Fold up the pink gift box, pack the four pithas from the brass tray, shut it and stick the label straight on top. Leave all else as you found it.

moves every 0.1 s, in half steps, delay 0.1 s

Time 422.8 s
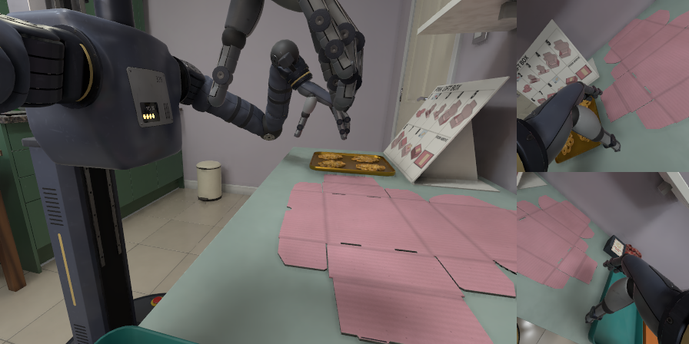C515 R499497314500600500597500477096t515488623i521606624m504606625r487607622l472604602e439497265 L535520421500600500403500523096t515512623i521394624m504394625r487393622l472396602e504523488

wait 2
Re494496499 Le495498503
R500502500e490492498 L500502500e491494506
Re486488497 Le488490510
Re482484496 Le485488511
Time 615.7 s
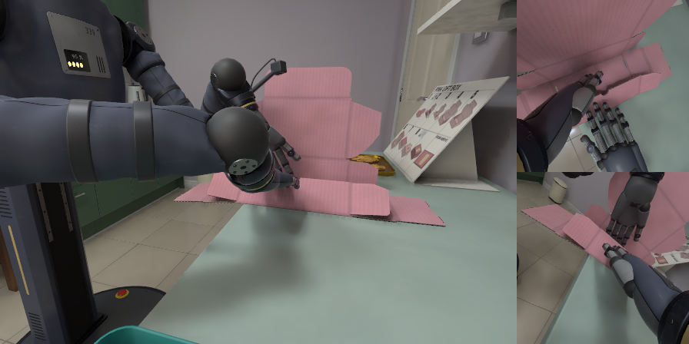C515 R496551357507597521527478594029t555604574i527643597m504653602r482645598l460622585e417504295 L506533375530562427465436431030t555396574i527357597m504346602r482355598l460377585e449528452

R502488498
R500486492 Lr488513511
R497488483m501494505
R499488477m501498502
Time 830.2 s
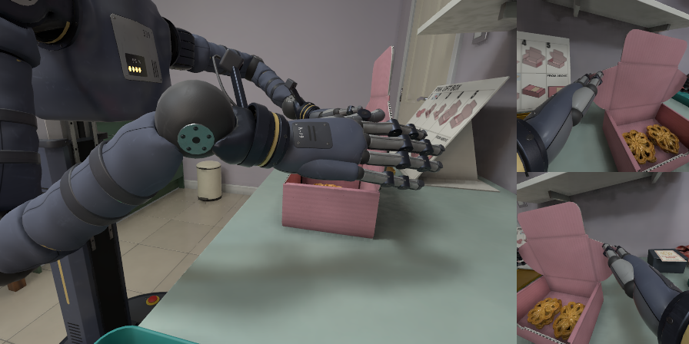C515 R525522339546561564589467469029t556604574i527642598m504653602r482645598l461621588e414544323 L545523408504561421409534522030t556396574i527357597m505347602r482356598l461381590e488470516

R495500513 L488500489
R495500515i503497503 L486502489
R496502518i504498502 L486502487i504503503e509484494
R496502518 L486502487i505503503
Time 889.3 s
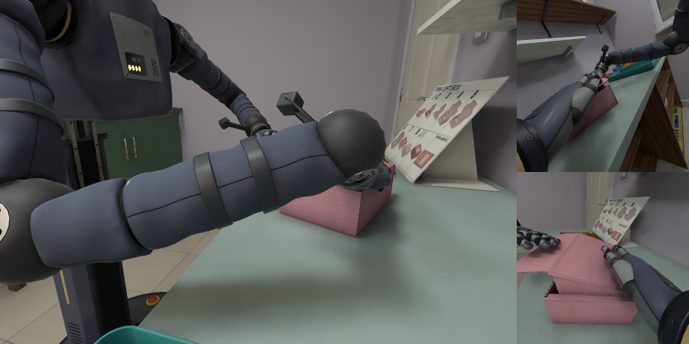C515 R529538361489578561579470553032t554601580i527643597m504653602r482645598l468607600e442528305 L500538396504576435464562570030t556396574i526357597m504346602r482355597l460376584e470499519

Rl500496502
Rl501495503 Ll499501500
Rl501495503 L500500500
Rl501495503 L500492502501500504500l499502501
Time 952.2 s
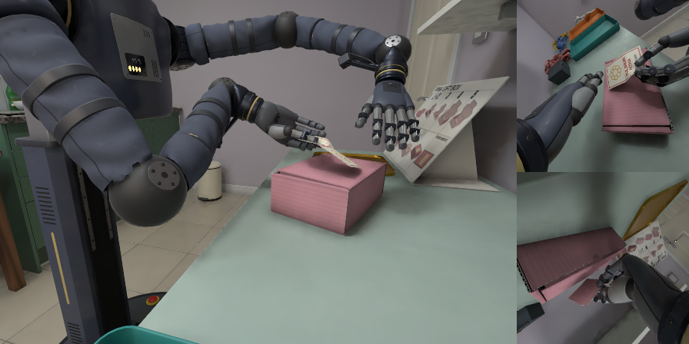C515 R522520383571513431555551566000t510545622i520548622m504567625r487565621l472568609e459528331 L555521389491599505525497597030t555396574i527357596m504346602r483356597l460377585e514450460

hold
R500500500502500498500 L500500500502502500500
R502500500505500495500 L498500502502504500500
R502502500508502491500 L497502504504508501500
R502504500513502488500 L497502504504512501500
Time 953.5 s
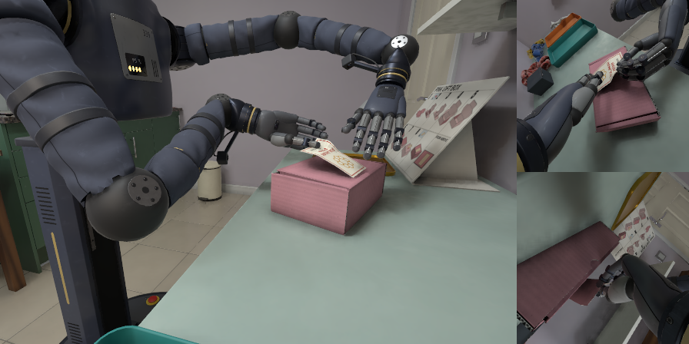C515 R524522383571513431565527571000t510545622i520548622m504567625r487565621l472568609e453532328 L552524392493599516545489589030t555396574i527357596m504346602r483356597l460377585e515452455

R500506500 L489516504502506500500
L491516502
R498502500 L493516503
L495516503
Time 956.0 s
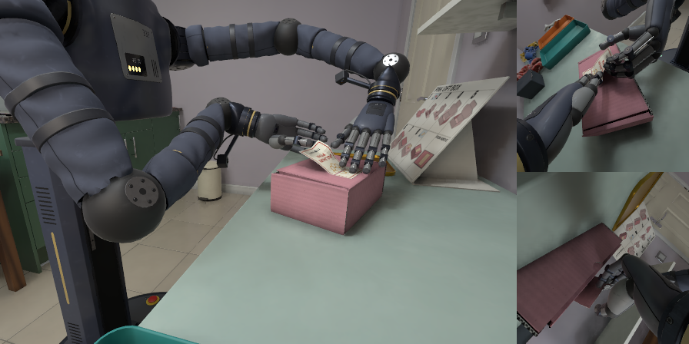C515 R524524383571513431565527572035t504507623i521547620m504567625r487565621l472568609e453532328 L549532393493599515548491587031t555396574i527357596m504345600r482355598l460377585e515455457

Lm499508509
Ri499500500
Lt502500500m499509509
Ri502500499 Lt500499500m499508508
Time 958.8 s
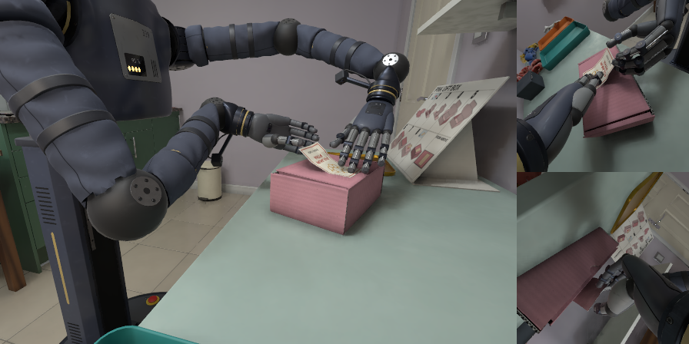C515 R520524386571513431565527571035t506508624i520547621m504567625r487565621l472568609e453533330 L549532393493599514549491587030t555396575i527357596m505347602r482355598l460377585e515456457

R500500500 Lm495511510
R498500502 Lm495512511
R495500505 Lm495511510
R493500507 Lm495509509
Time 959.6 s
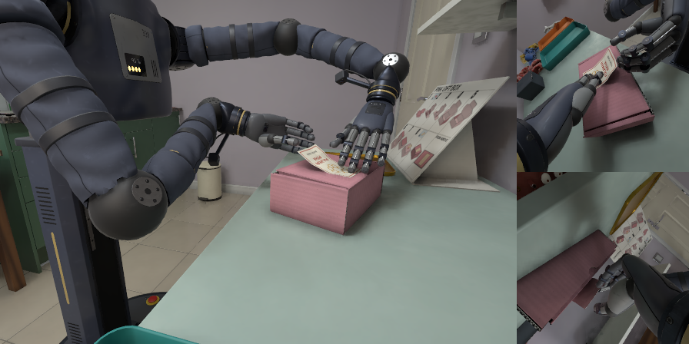C515 R518524388571513431565527571035t506508624i520547621m504567625r487565621l472568609e452533331 L549532393493599514549491587030t555396575i527357596m504347602r482355598l460377585e515456457

R492502509
R493502507 Lm496510510
R495500505
R497500504
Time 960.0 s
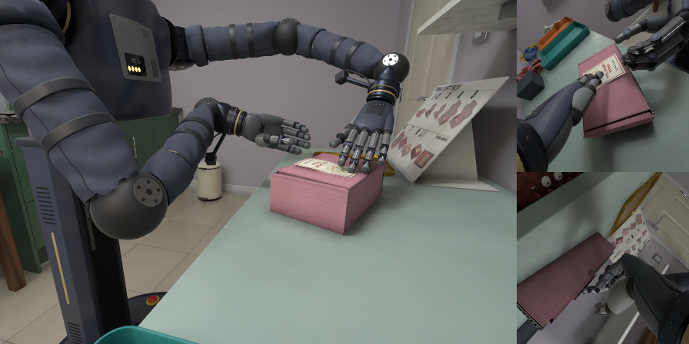C515 R516524389571513431565527572035t506508624i520547621m504567625r487565621l472568609e451534333 L549532393493599514549491587030t555396575i527357596m504347602r482355598l460377585e515456457

Lm496510510
hold
Lm496509510
hold
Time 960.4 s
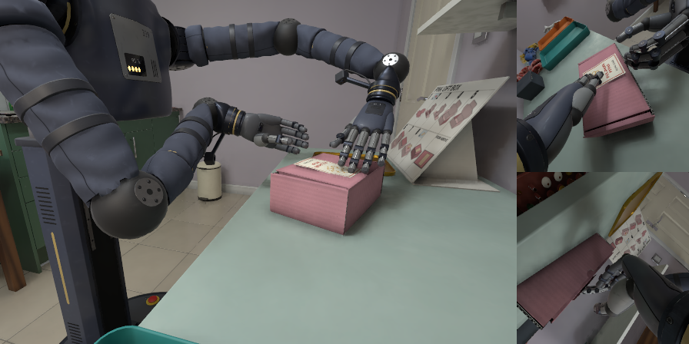C515 R515524390571513431565527571035t506508624i520547621m504567625r487565621l472568609e451534334 L549532393493599514549491587030t555396575i527357596m504347602r482355598l460377585e515456457

R500498498t509511500i501515503m500508500r500511500l500510500
R491490492t509502501i501536504m500516500r501515500l499518500 L500510498m496508508
R482478480t508492501i500536504m500521501r501521501l500520499 L497510493
R479468465t503480500i500538500m500524500r500526500l500520496 L492510488
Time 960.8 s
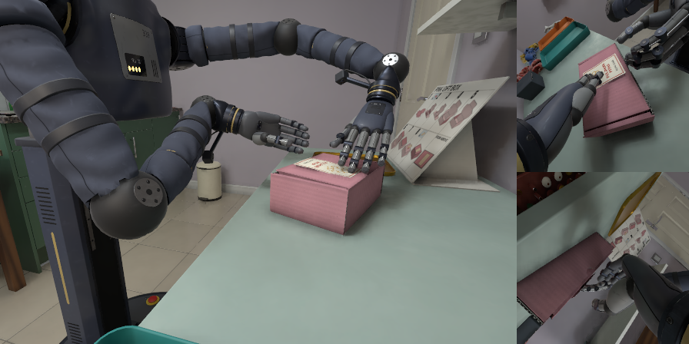C515 R514522389571513431565527572047t513512624i522571626m504578625r487577622l472581610e451534333 L549532393493599514549491587030t555396575i527357596m504347603r482355598l460377585e515456457

R479462451t501478498i500528498m500524500r500523500l501516494 L489510483m496508508
R484462440500498500500r500516499l501512495e498490449 L486510481
R491468433500494500500r500509499 L486510481
R501476427500490500500l500503499 L487510485
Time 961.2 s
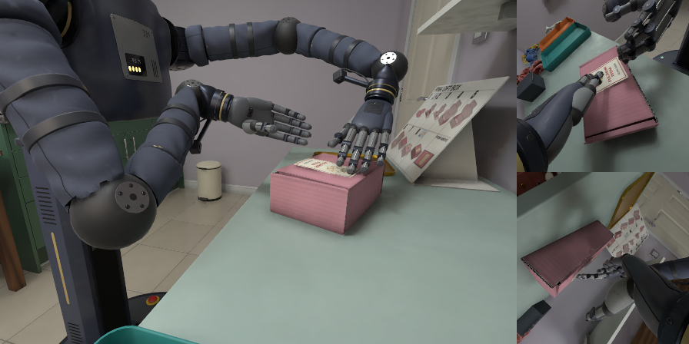C515 R509514378572513432563527573096t515489623i521605624m504605626r488603622l472601604e450533325 L547531390493599514548492587029t555396575i527357596m502349605r482355598l460377585e515455456

R508482422500490500500r500503500l499503499 L487510491
R512486421500490500500 L491510502m500506505
R517488420500488500500 L495512513
R517490420500488500500e457446393 L500512518m501505504
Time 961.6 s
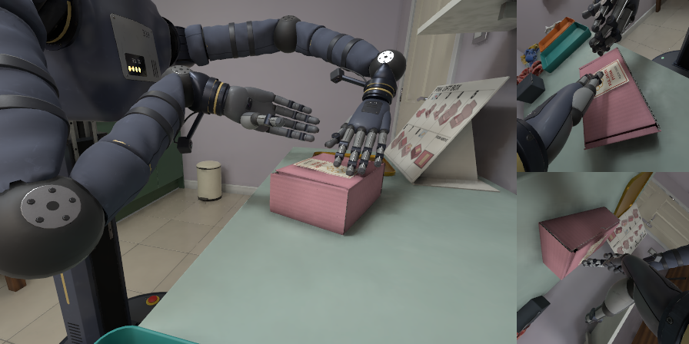C515 R511511362578513439557527578096t515488623i521606624m504606625r488607622l472603603e445528306 L545531389493599514548491587029t555396575i527357596m499349604r482355598l460377585e515454456

R515488417500490500500 L504508521m502505505
R517486418500490500500 L508508522m503506506
R518486420500488500500 L512506523m503507508
R518490420500488500500 L514506523m504507508
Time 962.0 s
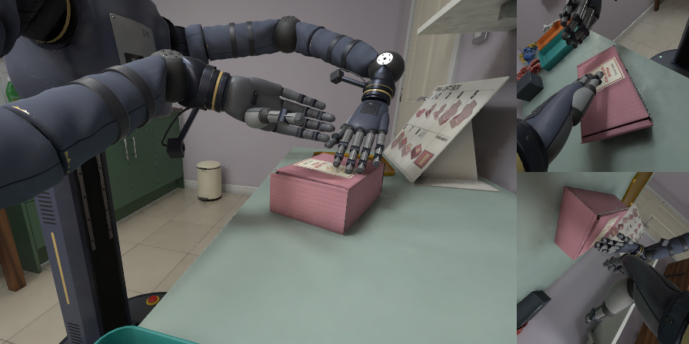C515 R514508344583513445550527582096t515488623i521606624m504606625r488607622l472603603e434515284 L546532393493599515548490587030t555396575i527357596m501346601r482355598l460377585e515454458

R518492420500488500500 L514506521m504508508
R517492420500488500500 L514506521
R517490420500488500500 L514506521m502508509
R513490427500490500500 L512506521m501508509
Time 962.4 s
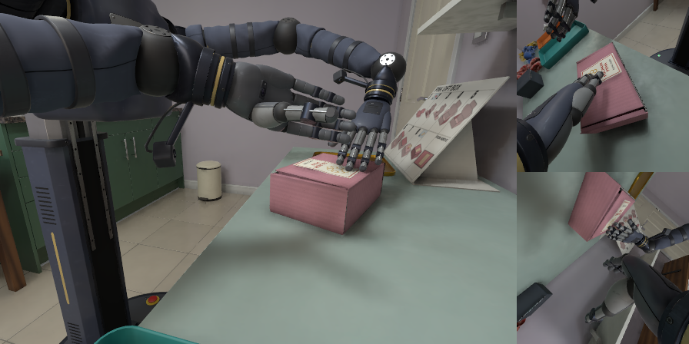C515 R518506326587513453542527587096t515488623i521606624m504606625r488607622l472603603e418497269 L549532396493599515549490587030t555396575i527357596m506347601r482355598l460377585e515454459

R511490437500492500500 L510506518m500509509
R510494453500494500500 L507506514m499508508
R508496469500494500500 L506508511m498508508
R505498485
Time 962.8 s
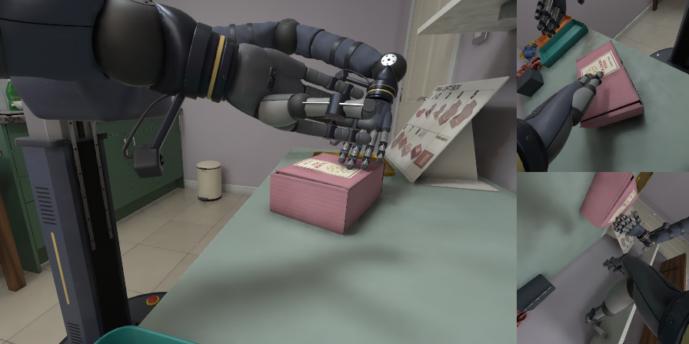C515 R520504314590513458537526589096t515488623i521606624m504606625r488607622l472603603e407484264 L551531399493599515549490587030t555396575i527357596m507347602r482355598l460377585e515455460

R503500495500500500500 Lm497508508
Lm497508509
Lm496508509
R500502502 L503506505
hold
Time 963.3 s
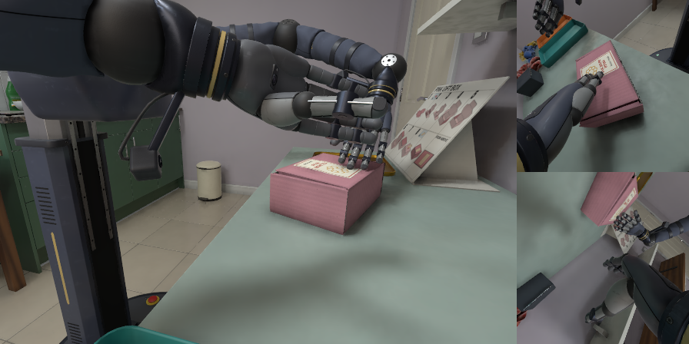C515 R520504313590513459537526589096t515488623i521606624m504606625r488607622l472603603e406482263 L551532399493599515549490587030t555396575i527357596m506346601r482355598l460377585e515455461

Lm496508509
hold
Lm496507508
Lm496508508
hold
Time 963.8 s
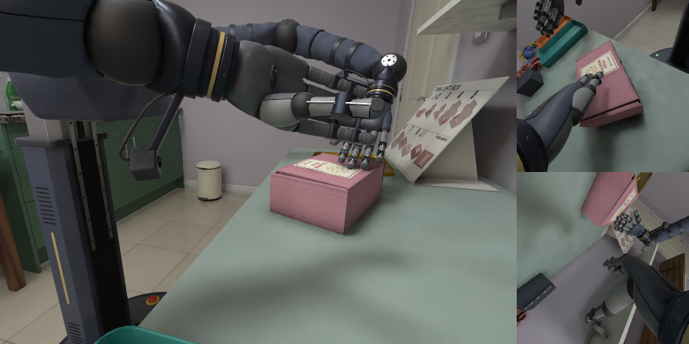C515 R520504313590513459537526589096t515488623i521606624m504606625r488607622l472603603e406482263 L551531399493599515549490587030t555396575i527357596m505346602r482355598l460377585e515455461

Lm496508508
Lm496507507
Lm496508508
hold
Lm495509508
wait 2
Lm496510509
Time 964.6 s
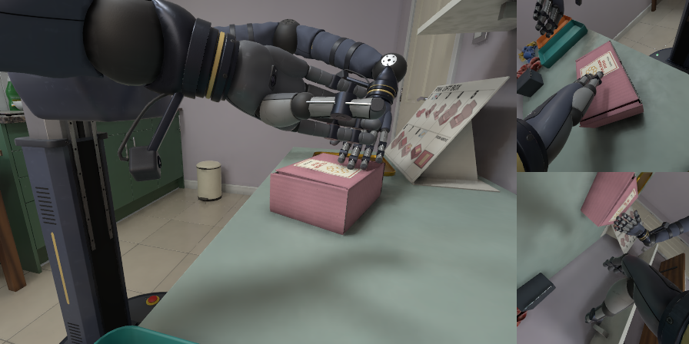C515 R520504313590513459537526589096t515488623i521606624m504606625r488607622l472603603e406482263 L551531399493599515549490586030t555396575i527357596m504347602r482355598l460377585e515455460

hold
Lm497510510
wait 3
L505500507
L501490506
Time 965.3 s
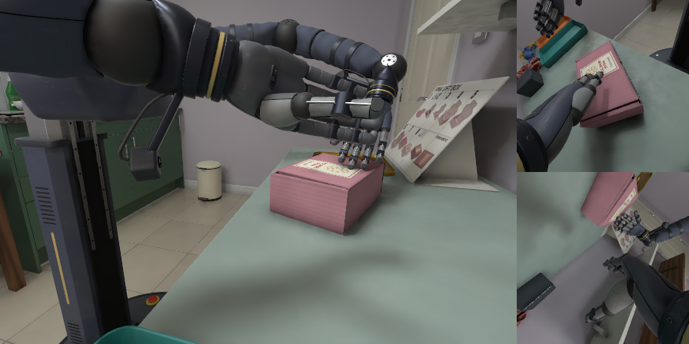C515 R520504313590513459537526589096t515488623i521606624m504606625r488607622l472603603e406482263 L551531399493599515549490586030t555396575i527357596m504347602r482355598l460377585e515455460

L489482502
L474480497
L458484485m501503503
L446494477m503494495
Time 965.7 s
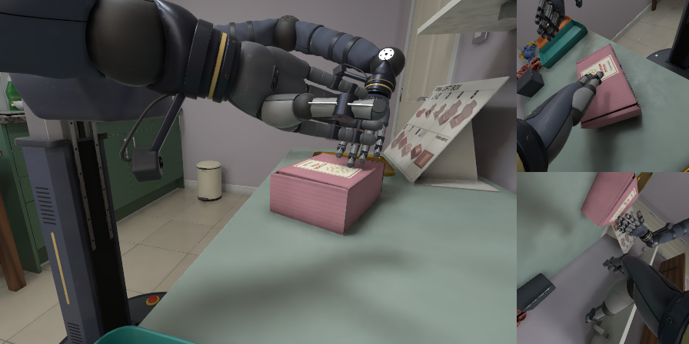C515 R521504313590513459537526589096t515488623i521606624m504606625r488607622l472603603e406482263 L548528400494598517549488587025t555396575i527357596m501356611r482355598l460377585e514451463

L446504477m503492492
L455510482m502491492
L468514489m501495495
L481518494
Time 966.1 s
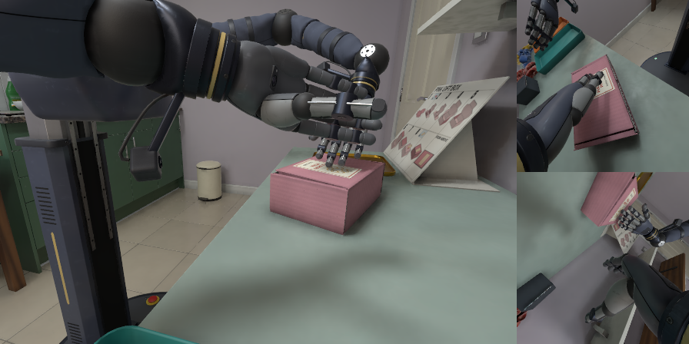C515 R520504313590513459537526589096t515488623i521606624m504606625r488607622l472603603e406482263 L537528395494598518549487587029t555396575i527357596m504349604r482355598l460377585e513447465

L492520498m501499498
L498518502m500499499
L499516504m500499499
L503510507m500500499r501503503
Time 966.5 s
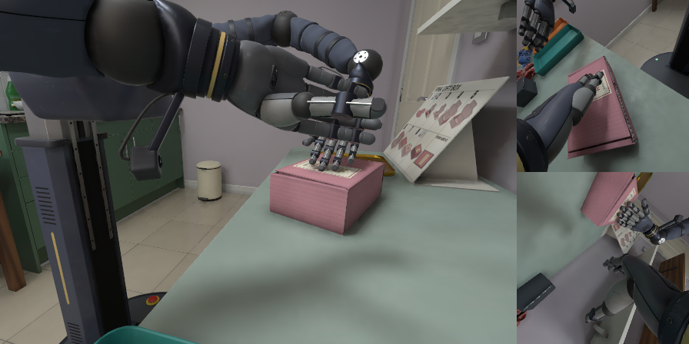C515 R520504313590513459537526589096t515488623i521606624m504606625r488607622l472603603e406482263 L535531394494599516548489587031t555396575i527357596m504345601r482355598l460377585e513449465

L510508512
L514506519r500503502
L519504528m499503503r499500500
L522504531m499503502r499500499
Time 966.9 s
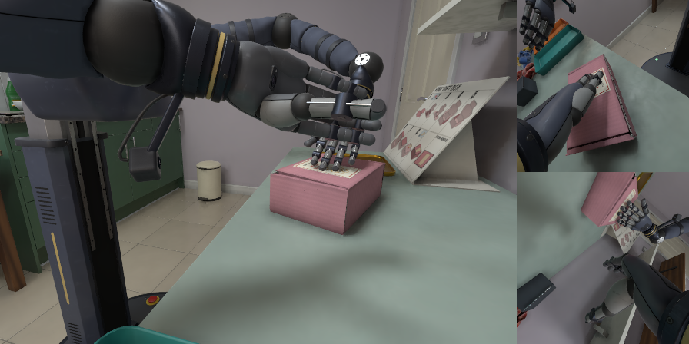C515 R520504313590513459537526589096t515488623i521606624m504606625r488607622l472603603e406482263 L536532396493599515549490587031t555396575i527357596m505344599r483355598l460377585e513450467

L524506532m499503502
L522506531m499503502
L521508529m499502501r500501501
L519508528m498502500r500500501
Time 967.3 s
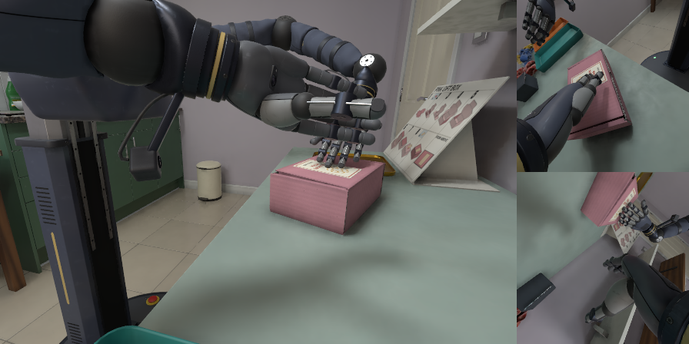C515 R520504313590513459537526589096t515488623i521606624m504606625r488607622l472603603e406482263 L541531402493599516549490587031t555396575i527357596m505344599r482355597l460377585e513451469

L516506524m498501500r500499500
L512506519m498501499r500501502
L508504512m499502499
L503500507m499503502r500502502
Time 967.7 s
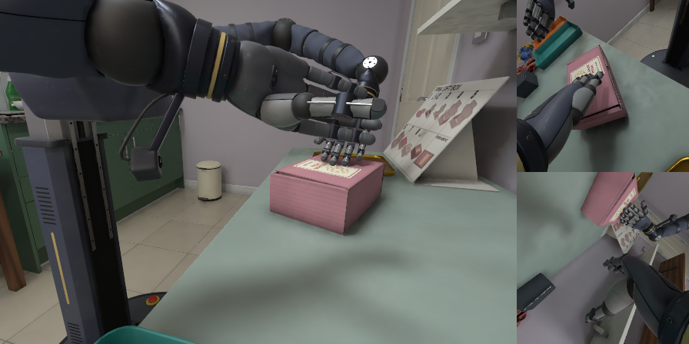C515 R520504313590513459537526589096t515488623i521606624m504606625r488607622l472603603e406482263 L544532406493599516549489587032t555396575i527357596m504343596r482353595l460377585e513452471

L499490504m500504504r500502502
L496480501m500504505r500502503
L482474496m501503505r500502502
L467476491r500501501
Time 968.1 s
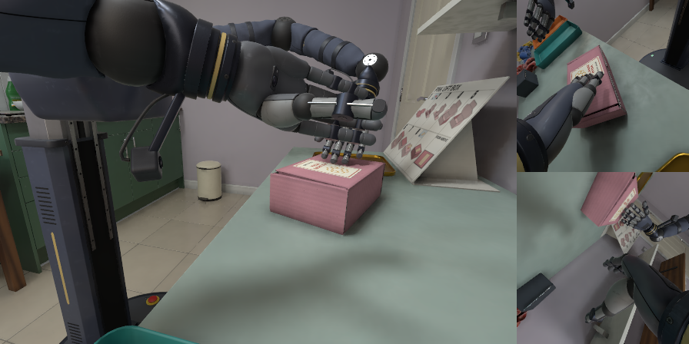C515 R521504313590513459537526589096t515488623i521606624m504606625r488607622l472603603e406482263 L544530407494598517549488587030t555396575i527357596m503346599r482355597l460377585e513450471

L453484480m501500502
L444496472m500501503r500499499
L446506475m500501502
L455512481m500499500
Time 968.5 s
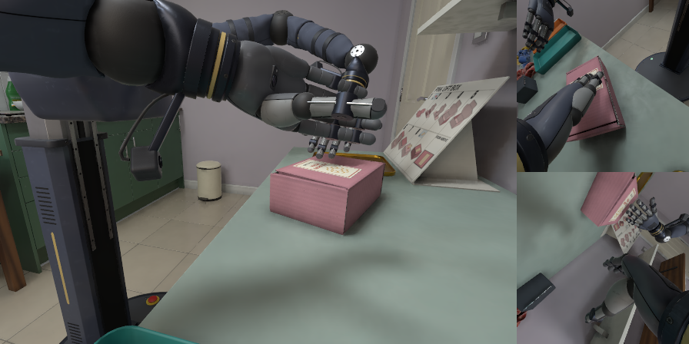C515 R520504313590513459537526589096t515488623i521606624m504606625r488607622l472603603e406482263 L534527403494598518549487587030t555396575i527357596m504347602r482356598l460377585e511445473

L470516488
L483520492m500499499
L493520496
L498516500m500500499
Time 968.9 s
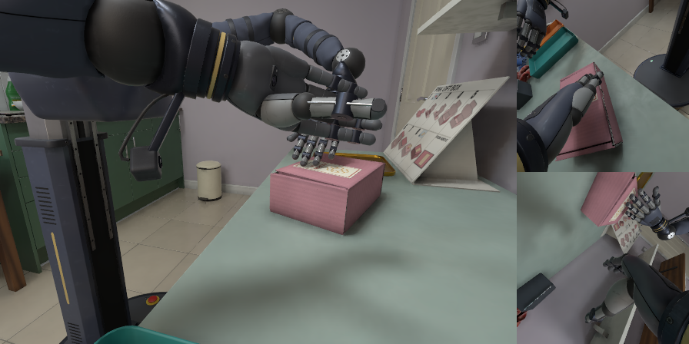C515 R520504313590513459537526589096t515488623i521606624m504606625r488607622l472603603e406482263 L527530400494598518549488587030t555396575i527357596m504346601r482355598l460377585e511445473

L501512504m500502502
L504510509
L509508514m500502503e500510508
L516506522m500504506
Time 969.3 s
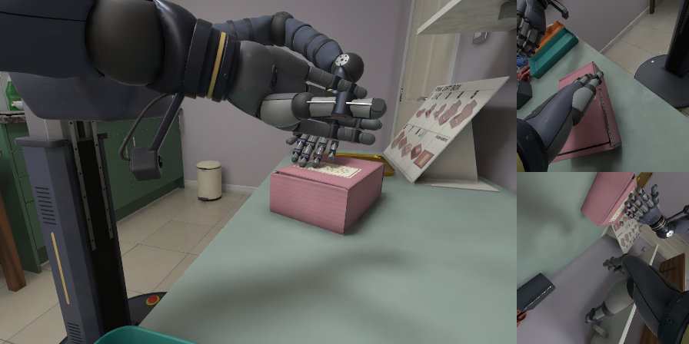C515 R520504313590513459537526589096t515488623i521606624m504606625r488607622l472603603e406482263 L527532401493599516548490587032t555396575i527357596m505343597r482354596l460377585e511447474

L521504529m499506507
L522504531m499507508r500502503
L522506531m499507508r500503503
L521506529r500503503
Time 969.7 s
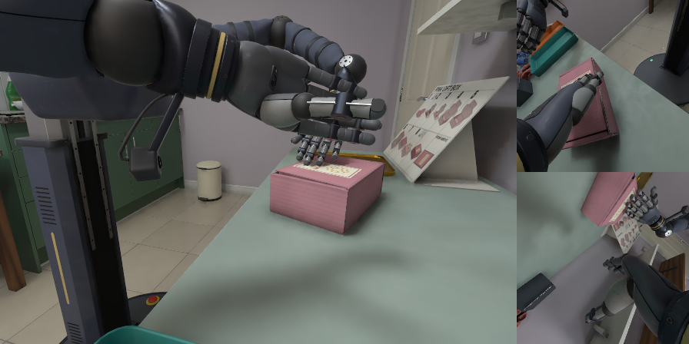C515 R520504313590513459537526589096t515488623i521606624m504606625r488607622l472603603e406482263 L531531405493599516549490587032t555396575i527357596m505343598r482353596l460377585e511449477

L523506529r500503503
L523506529m498507508
L519506526m498508509r500503503
R502500500 L514506521m498508510
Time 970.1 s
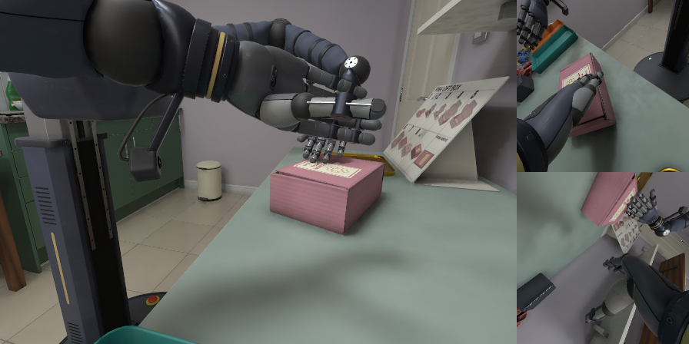C515 R520504313590513459537526589096t515488623i521606624m504606625r488607622l472603603e406482263 L535531410493599515549490587031t555396575i527357596m505344598r482354597l460377585e510450480

Lm498509510
L505506507
Lm498510511r500503503
Lm499509510r500502502
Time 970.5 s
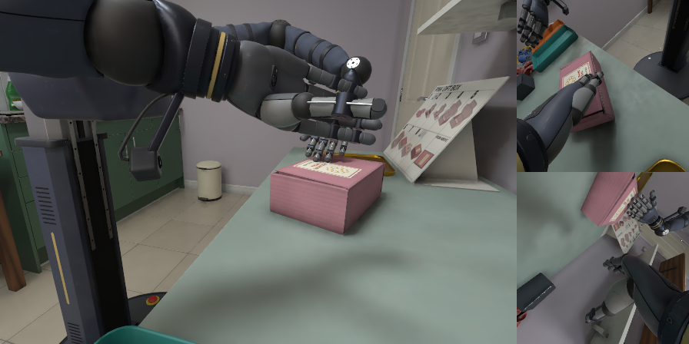C515 R520504313590513459537526589096t515488623i521606624m504606625r488607622l472603603e406482263 L536531412493599515549490587031t555396575i527357596m504345600r483356598l460377585e510450481

Lm499510510
Lm499509510r499501501
Lm499510510
Lm499511511r499500501
hold
Lr500501502
Lm499511511r500500501
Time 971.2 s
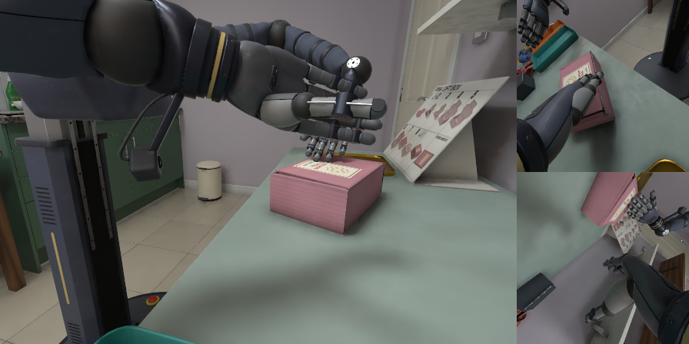C515 R520504313590513459537526589096t515488623i521606624m504606625r488607622l472603603e406482263 L536531412493599515549490587030t555396575i527357596m504346601r482356599l460377585e510450481

hold
Lm499511511r500500499
hold
Lm499512511
Lr500499498
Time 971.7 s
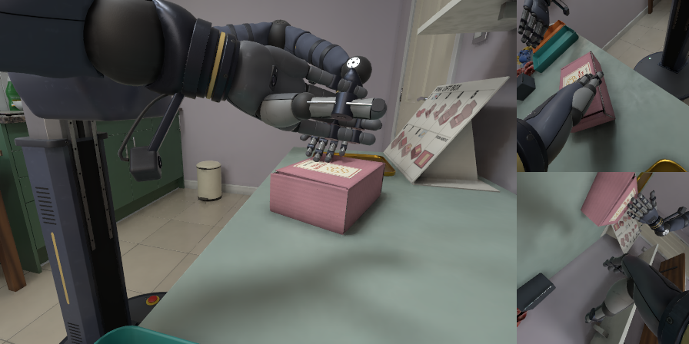C515 R520504313590513459537526589096t515488623i521606624m504606625r488607622l472603603e406482263 L536531412493599515549491587030t555396575i527357596m504347602r483357600l460377585e510450481

Lm498511511r499499497
Lr499498496
Lr499498496
Lr500498495
Lm499511511
hold
Lr500499500
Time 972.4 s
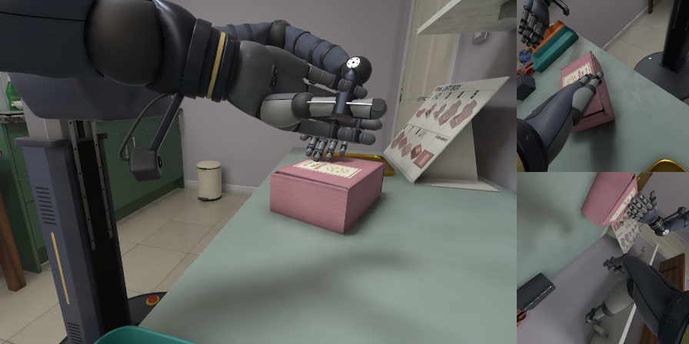C515 R520504313590513459537526589096t515488623i521606624m504606625r488607622l472603603e406482263 L536531412493599515549491587030t555396575i527357596m504346601r482356596l460377585e510450481

Lr500502503
Lr500502503
Lr500500501
Lm499512512
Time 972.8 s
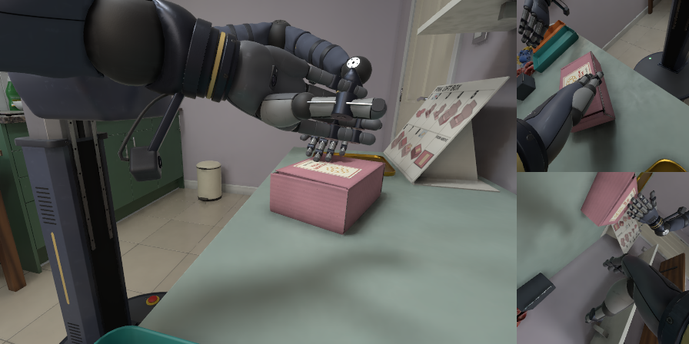C515 R520504313590513459537526589096t515488623i521606624m504606625r488607622l472603603e406482263 L536531412493599515549491587030t555396575i527357596m504346601r482357598l460377585e510450481

hold
Lr500500499
Lr500499498
Lr500499499
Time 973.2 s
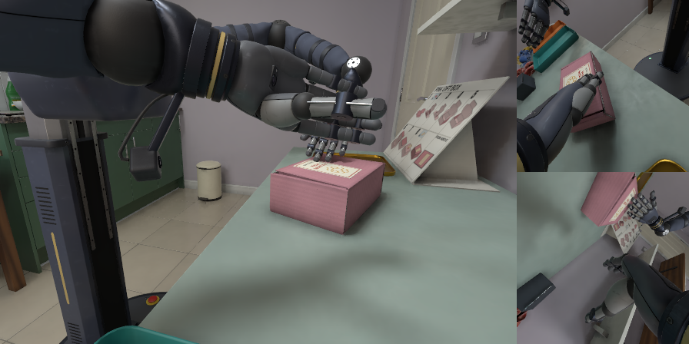C515 R520504313590513459537526589096t515488623i521606624m504606625r488607622l472603603e406482263 L536531412493599515549491587030t555396575i527357596m504346602r482355598l460377585e510450481

Lr500500501
Lr500501501
hold
Lm498512512
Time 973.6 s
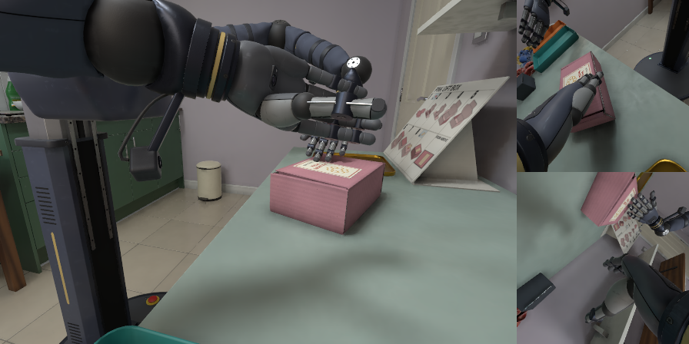C515 R520504313590513459537526589096t515488623i521606624m504606625r488607622l472603603e406482263 L536531412493599515549491587030t555396575i527357596m504346602r482355598l460377585e510450481

hold
hold
hold
hold
hold
hold
hold
hold
hold
Lm499512511
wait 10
L503498507
L505484507m498511511
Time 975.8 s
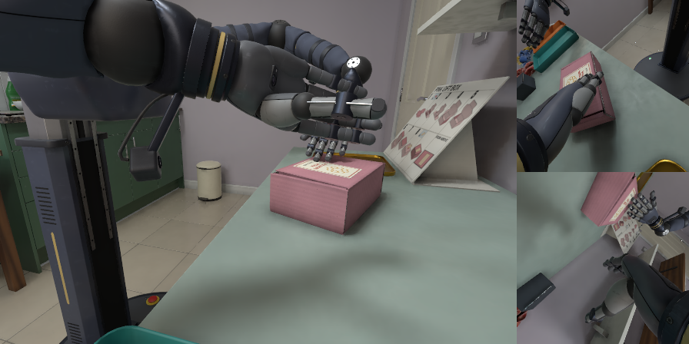C515 R520504313590513459537526589096t515488623i521606624m504606625r488607622l472603603e406482263 L536531412493599515549491587030t555396575i527357596m504347602r482355597l460377585e510450481

L508468510507496497500m499510510
L512454513504494499500m499508507
L519450516504488499500m500497497
L526456522504482499500m501492493
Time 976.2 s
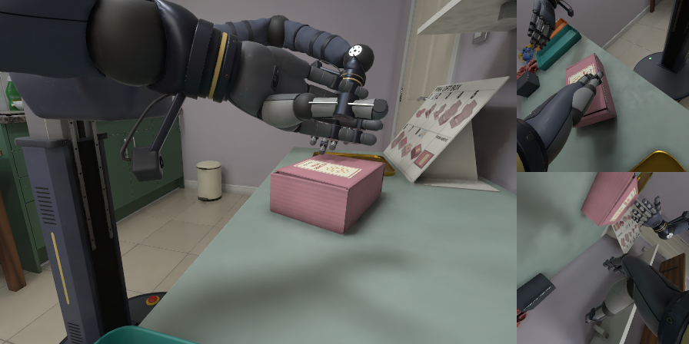C515 R521504313590513459537526589096t515488623i521606624m504606625r488607622l472603603e406482263 L538523415493598517546488588024t555396575i527357596m503359614r482355597l460377585e509446482

L532462523502480498500m501490491
L534462521502480498500m501493492
L534462523504480499500m501496495
L534460523502478498500
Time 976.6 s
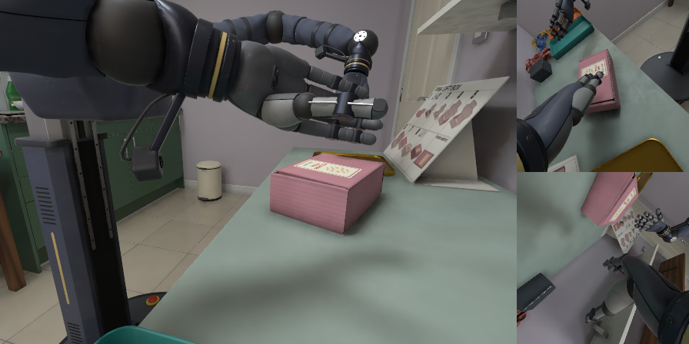C515 R521504313590513459537526589096t515488623i521606624m504606625r488607622l472603603e406482263 L545514420491598518532486594029t555396575i527357596m504348604r482355597l460377585e507442485

L534462525502478498500e493500513
L534462525502480498500
L532466523502482500500
L527468518502484500500
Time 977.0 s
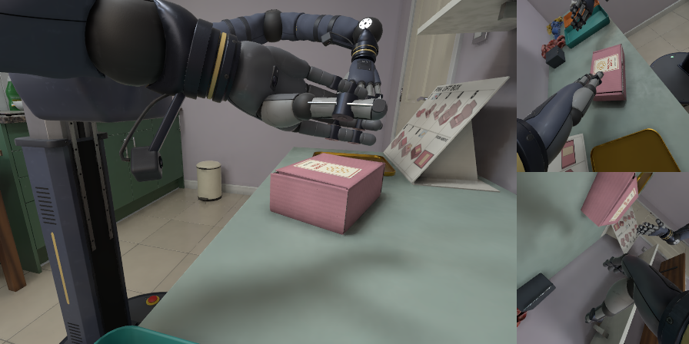C515 R521504313590513459537526589096t515488623i521606624m504606625r488607622l472603603e406482263 L553506425489598518516484597030t555396575i527357596m505347602r482355597l460377585e505441487

L518476512502488500500
L513482509502492498500
L507492506
hold
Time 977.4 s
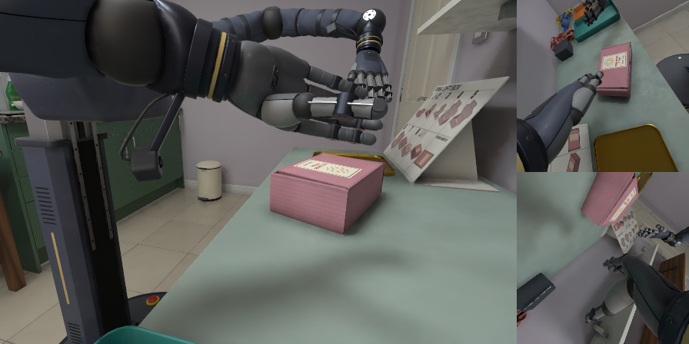C515 R520504313590513459537526589096t515488623i521606624m504606625r488607622l472603603e406482263 L557501427488598518508483598030t555396575i527357596m505347602r482355597l460377585e504439487

hold
L500500500
hold
hold
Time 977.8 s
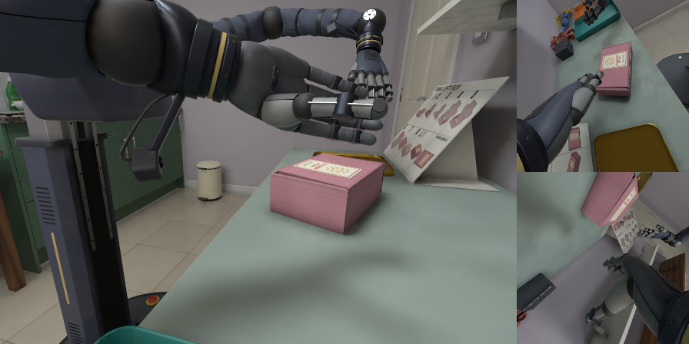C515 R521504313590513459537526589096t515488623i521606624m504606625r488607622l472603603e406482263 L557501427488598518508482598030t555396575i527357596m505347602r482355597l460377585e504439487

hold
hold
hold
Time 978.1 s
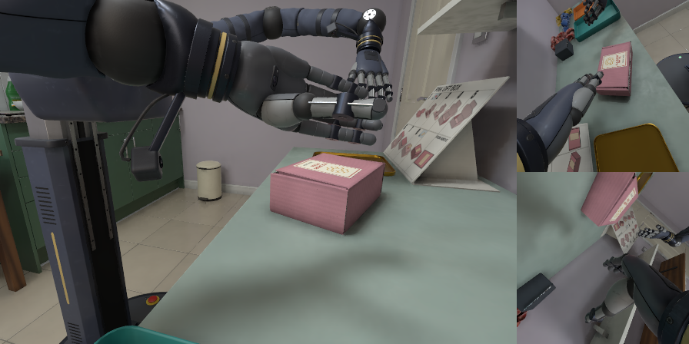C515 R521504313590513459537526589096t515488623i521606624m504606625r488607622l472603603e406482263 L557501427488598518508483598030t555396575i527357596m505347602r482355597l460377585e504439487

hold
hold
hold
hold
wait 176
done
